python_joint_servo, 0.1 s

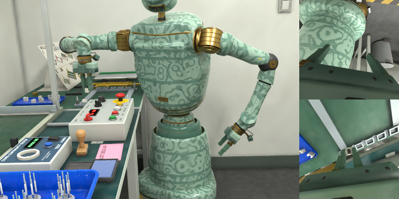R joints 101 65 -80 132 130 -117 -89, 425 -261 846, 0 -1 -100, -26 96 -1, 19. L joints -48 43 -19 96 141 -21 30, 28 258 485, 23 -59 -78, 93 37 -1, 110. Torso joints 168. Base. Camera 1510 812 1165, -81 -53 -25, -54 84 -4
right.servo_j([1.760, 1.128, -1.402, 2.298, 2.262, -2.046, -1.557])
right.gripper.move(0.019)
left.servo_j([-0.844, 0.757, -0.328, 1.674, 2.461, -0.372, 0.530])
left.gripper.move(0.110)
torso.move(0.168)
base.move(0.000, 0.000, 0.000)

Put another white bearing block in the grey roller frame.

right.servo_j([1.701, 1.023, -1.390, 2.286, 2.205, -2.033, -1.677])
right.gripper.move(0.010)
left.servo_j([-0.844, 0.756, -0.328, 1.675, 2.461, -0.371, 0.530])
